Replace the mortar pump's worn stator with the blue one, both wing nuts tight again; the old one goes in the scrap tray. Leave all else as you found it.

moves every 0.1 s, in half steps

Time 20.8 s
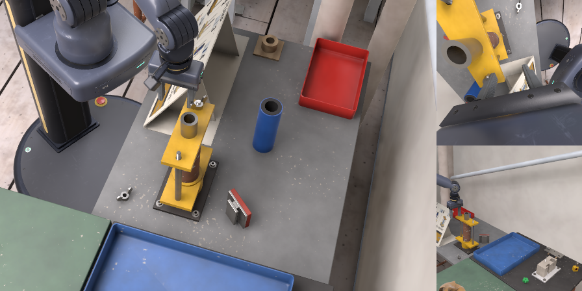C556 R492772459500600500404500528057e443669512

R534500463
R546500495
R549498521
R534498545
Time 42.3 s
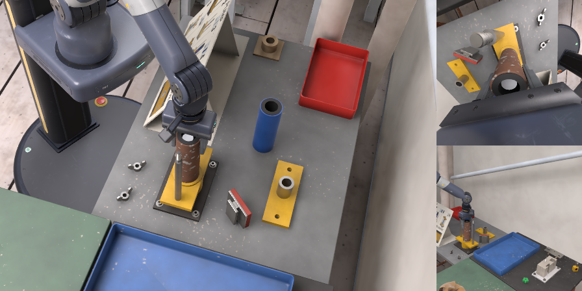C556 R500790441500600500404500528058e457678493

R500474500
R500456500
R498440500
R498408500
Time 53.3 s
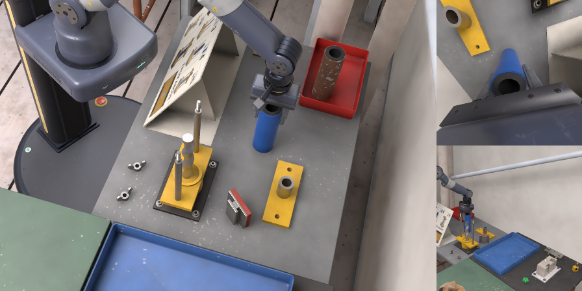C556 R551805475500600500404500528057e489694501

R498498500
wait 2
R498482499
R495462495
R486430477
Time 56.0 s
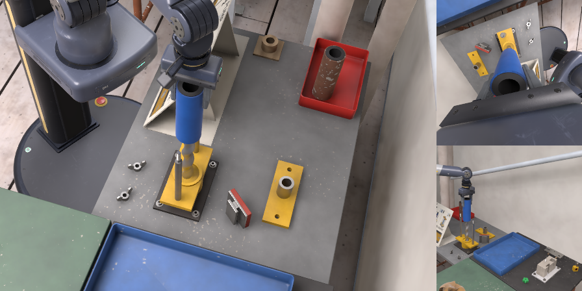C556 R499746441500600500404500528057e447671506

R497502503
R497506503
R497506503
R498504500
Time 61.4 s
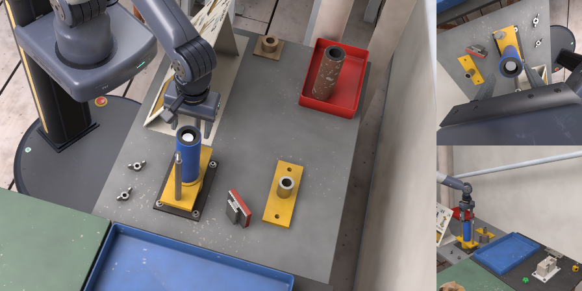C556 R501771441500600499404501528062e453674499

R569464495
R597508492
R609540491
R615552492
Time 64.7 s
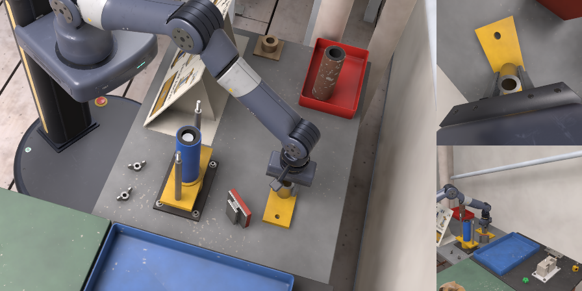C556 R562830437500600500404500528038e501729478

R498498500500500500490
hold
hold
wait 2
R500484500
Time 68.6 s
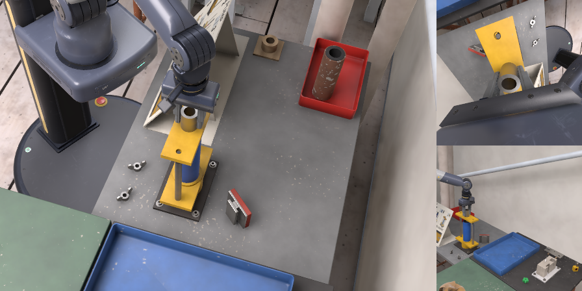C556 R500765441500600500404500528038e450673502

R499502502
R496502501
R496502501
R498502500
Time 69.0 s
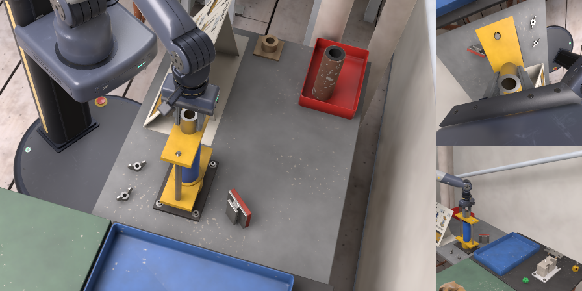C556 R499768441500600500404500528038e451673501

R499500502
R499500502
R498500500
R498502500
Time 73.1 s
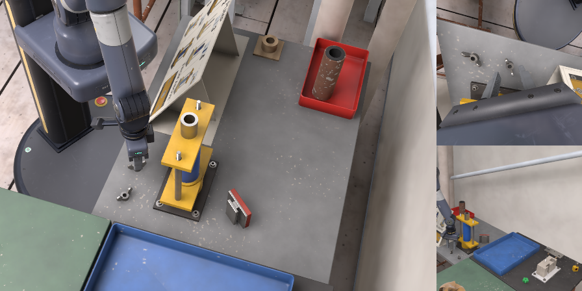C556 R467823452500600500476500597042e454685478

R499520502500492498500
R499540502500486498500
R500546502500490500500
R500540500
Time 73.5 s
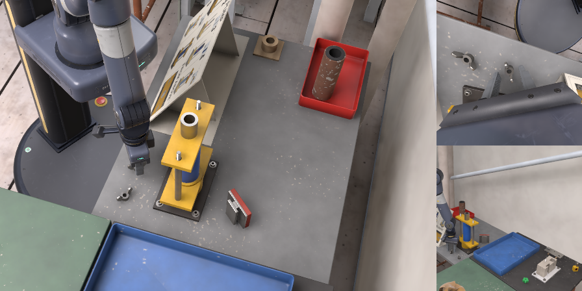C556 R467832453500600500469500595042e457690473

R500524500
hold
hold
R498500500500500500460
R498500500500500500460
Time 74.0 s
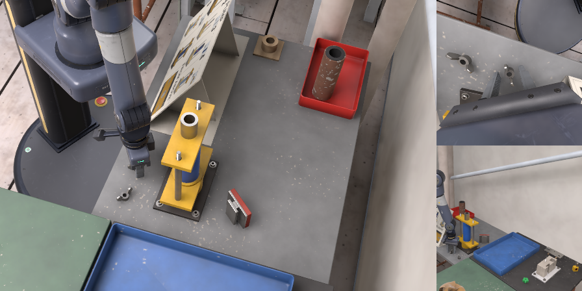C556 R467834453500600500469500595041e458693470

R500498500500500500460
hold
hold
hold
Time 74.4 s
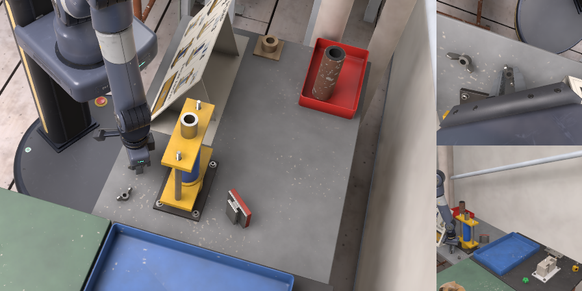C556 R467834453500600500469500595020e458693470

hold
hold
R498476500500496500500
R498446500500490500500
R499414502500480500500
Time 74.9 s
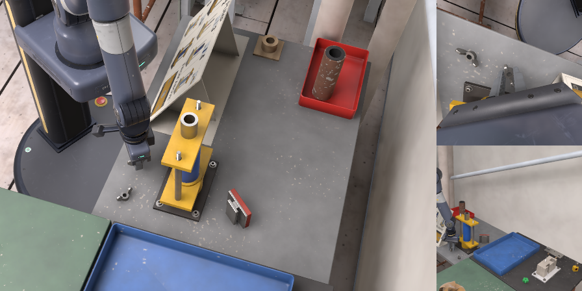C556 R467826453500600500464500593020e456688475

R499390502502472500500
R499380502502468500500
R500378500500466500500
R506374500500462500500
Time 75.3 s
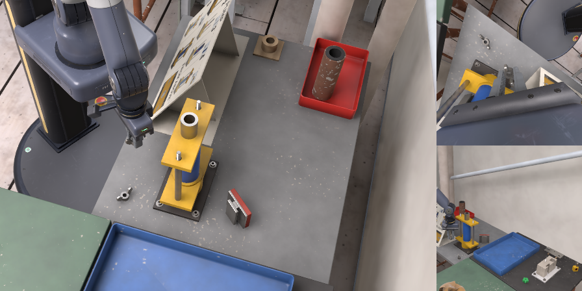C556 R467799453500600499442501581020e445674495

R515378502502462500500
R534386506502462500500
R555392507500460500500
R577406510500458500500
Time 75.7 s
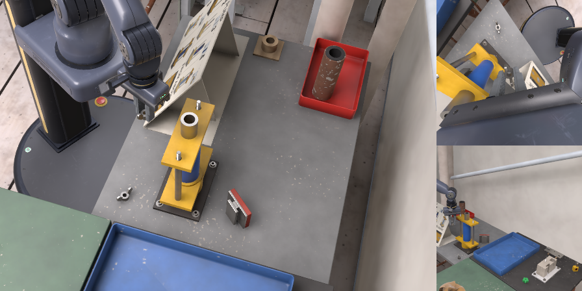C556 R476775454500600499421501561020e438669512

R594418514502458500500
R602430514502462500500
R600442514500464500500
R585464512500470500500
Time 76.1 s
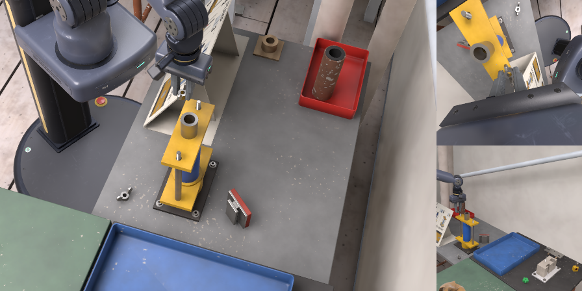C556 R498760458500600499407500536020e442669514

R564488509501476498500
R536518505
R513536503500496500500
R502528501
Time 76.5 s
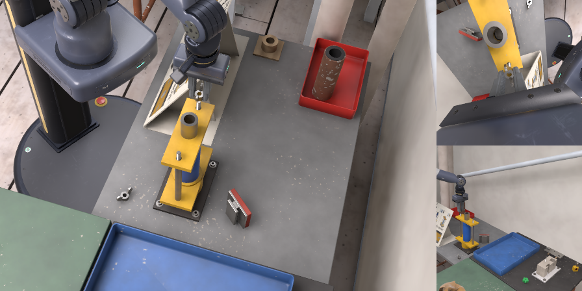C556 R505765459500600500404500528020e448670510

R498510500
hold
hold
hold
R498504499
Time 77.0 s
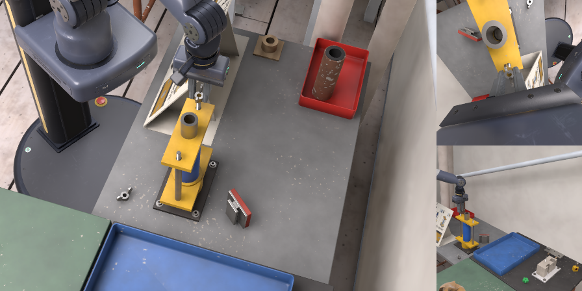C556 R505765459500600500404500528020e448670510

R498508499
R498510500
R500510500
R500510500
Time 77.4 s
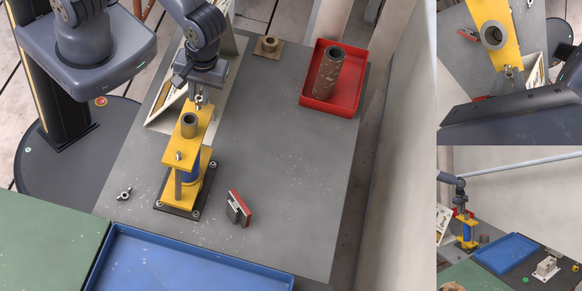C556 R505768458500600500404500528020e449671509

R498510500
R498510500
R498510500
R498510500
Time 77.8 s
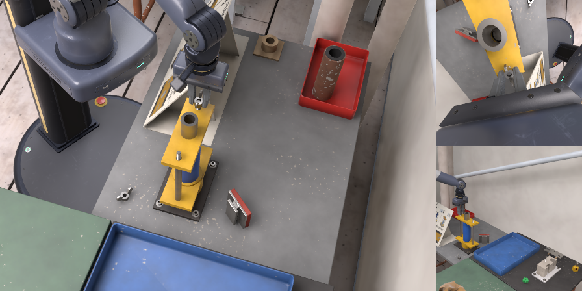C556 R505770459500600500404500528020e450671509

R498510499
R500508498
hold
R498500500
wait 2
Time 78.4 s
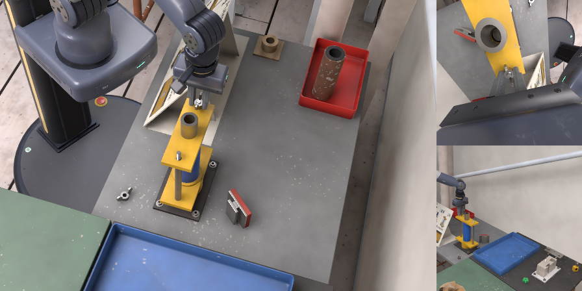C556 R505771458500600500404500528020e450671508

hold
R498500500500500500538
hold
hold
hold
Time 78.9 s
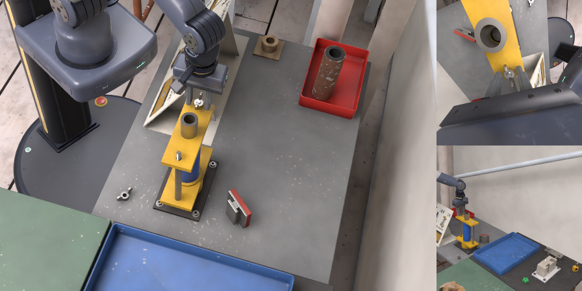C556 R505772458500600500404500528038e450671508

hold
hold
hold
hold
hold
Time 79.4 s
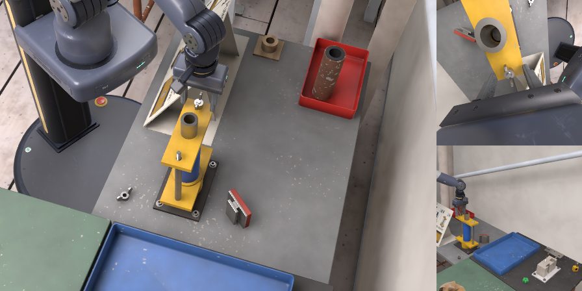C556 R505772458500600500404500528058e450671508

R488498503
R476498504
R467498485
R465500466
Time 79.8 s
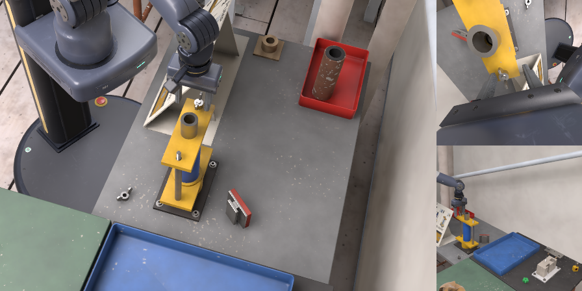C556 R500771458500600500404500528058e448671509

R457500478
R451500504
R461500534
R478500553
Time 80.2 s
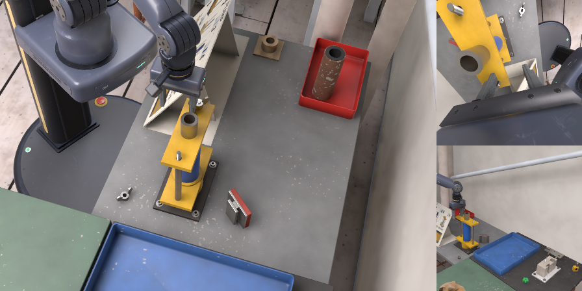C556 R492772457500600500404500528058e443669512

R506498558
R527498551
R545500530
R549500500
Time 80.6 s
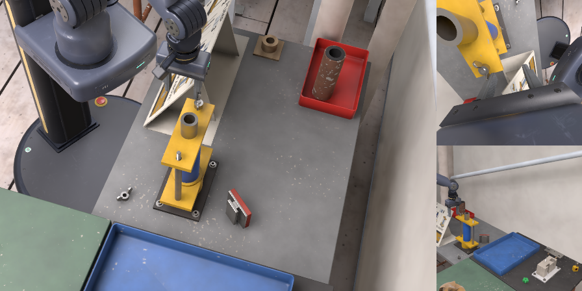C556 R497771467500600500404500528058e443669515

R538500470
R520500450
R496500441
R474500445
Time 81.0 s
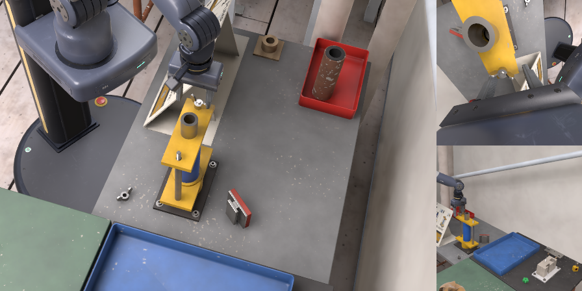C556 R501772459500600500404500528058e448671509

R454500466
R449498494
R457498525
R471500549500500500500
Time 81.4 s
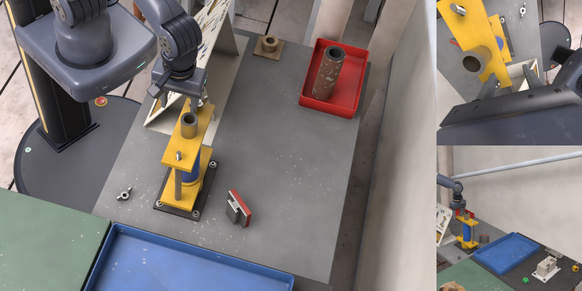C556 R493772457500600500404500528058e444669511

R497500561
R522500556
R542500537
R550500510
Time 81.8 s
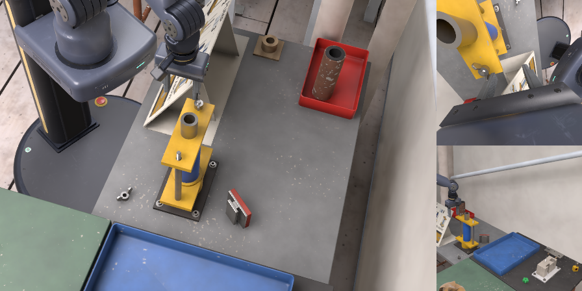C556 R496772467500600500404500528058e442669515

R542500479
R528498456
R502500442
R479500441
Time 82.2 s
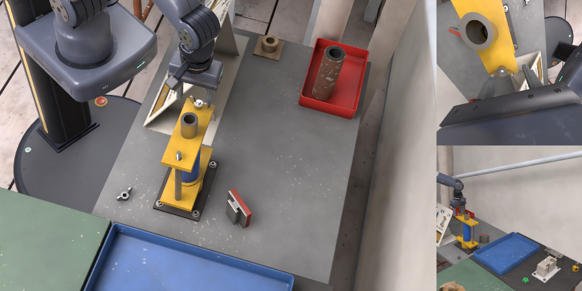C556 R502772460500600500404500528058e448671509

R459500461
R449498486
R453498518
R466500544
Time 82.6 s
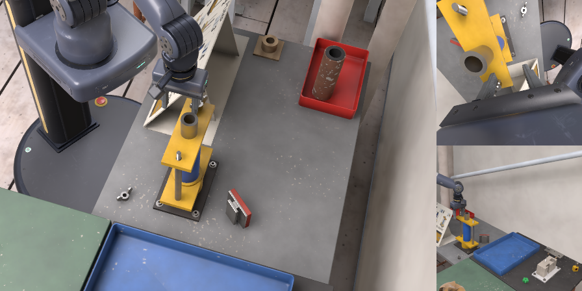C556 R493772456501600500404501528058e444670510

R490500558
R515500560
R536500545
R548498519
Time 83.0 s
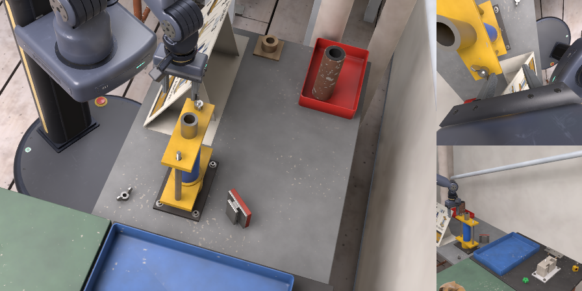C556 R495772467500600499404500528058e442668516

R546500484
R533500461
R511500444
R485500442
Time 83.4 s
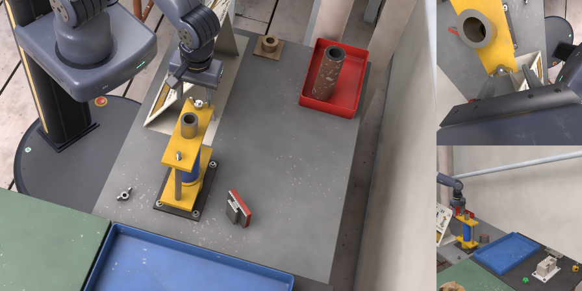C556 R502772461500600500404500528058e448671510

R462500456
R450500480
R451498510
R462498536
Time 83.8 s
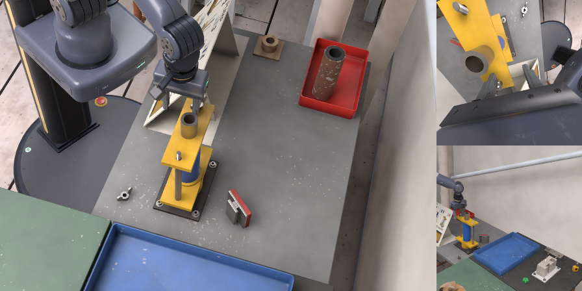C556 R493772456501600500404501528059e445670510

R485500555
R509500562
R533500548
R546500526
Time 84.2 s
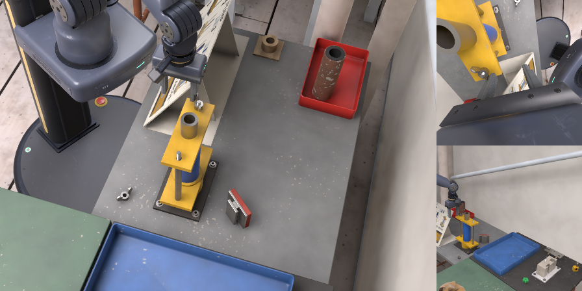C556 R495772467500600500404500528058e442668515

R548500492
R537500466
R517500446
R491500440
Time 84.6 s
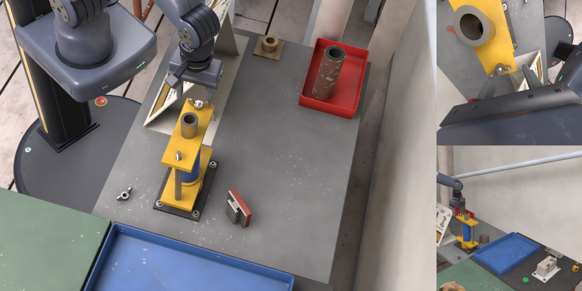C556 R502772461500600500404500528057e448670510

R467498451
R457496468
R475478490
R503458503
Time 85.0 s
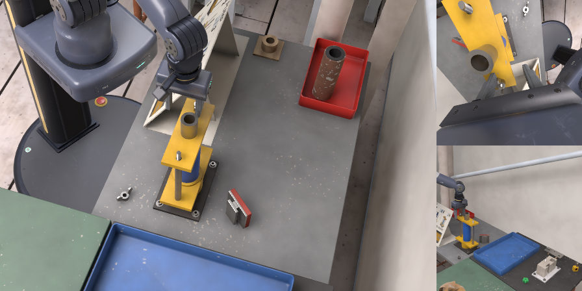C556 R496771454500600500404500528058e446670509

R519448510
R521452509
R512470507
hold
